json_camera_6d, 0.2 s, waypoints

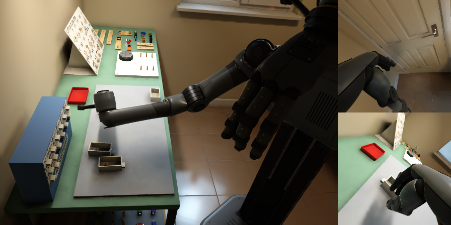R -285 8 1152, -13 66 74, -11 -75 65, 20, tips 17 28 124, 25 65 124, 6 65 125, -13 40 67. L 134 12 390, -10 79 61, 75 -34 57, 96, tips 17 13 122, 29 -106 123, 6 -107 125, -18 -107 121. Camera 812, 11 -79 -61
{"right": {"position": [-0.285, 0.008, 1.152], "rotation": [-0.985, -0.001, -0.173, -0.113, -0.752, 0.650], "gripper": 0.020, "thumb": [0.017, 0.028, 0.124], "index": [0.025, 0.065, 0.124], "middle": [0.006, 0.065, 0.125], "ring": [-0.013, 0.040, 0.067]}, "left": {"position": [0.134, 0.012, 0.390], "rotation": [-0.655, -0.514, 0.554, 0.749, -0.339, 0.569], "gripper": 0.096, "thumb": [0.017, 0.013, 0.122], "index": [0.029, -0.106, 0.123], "middle": [0.006, -0.107, 0.125], "ring": [-0.018, -0.107, 0.121]}}

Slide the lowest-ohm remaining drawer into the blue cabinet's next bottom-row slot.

{"right": {"position": [-0.283, -0.007, 1.179], "rotation": [-0.995, -0.086, -0.057, 0.021, -0.705, 0.708], "gripper": 0.021, "thumb": [0.017, 0.028, 0.124], "index": [0.025, 0.066, 0.125], "middle": [0.006, 0.066, 0.125], "ring": [-0.013, 0.040, 0.067]}, "left": {"position": [0.135, 0.012, 0.390], "rotation": [-0.655, -0.514, 0.555, 0.749, -0.339, 0.569], "gripper": 0.096, "thumb": [0.017, 0.013, 0.122], "index": [0.029, -0.106, 0.123], "middle": [0.006, -0.107, 0.125], "ring": [-0.018, -0.107, 0.121]}}
